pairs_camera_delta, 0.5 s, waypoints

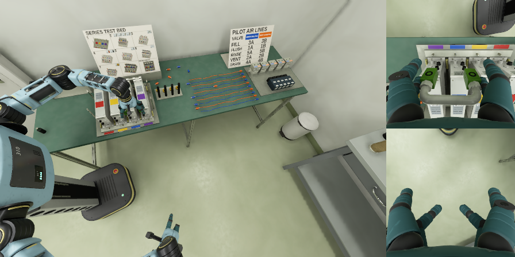R -110 474 651, -18 39 90, 35 -83 43, 112, tips 19 -74 128, 19 73 128, -19 25 130, -19 -25 130. L -361 -101 885, -9 42 90, -95 22 -20, 109, tips 19 66 131, 19 -60 132, -19 -62 129, -19 62 129. Base. Camera 966, 9 -42 -90

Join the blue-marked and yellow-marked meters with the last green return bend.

R: position x=+0 y=+0 z=+0 | L: position x=+0 y=+0 z=+0 grip=-1 thumb thumb_x=+0 thumb_y=+0 thumb_z=+0 index index_x=+0 index_y=+0 index_z=+0 middle middle_x=+0 middle_y=+11 middle_z=+2 ring ring_x=+0 ring_y=-11 ring_z=+2 | base forward=-19 left=+4 turn_left=+0.0
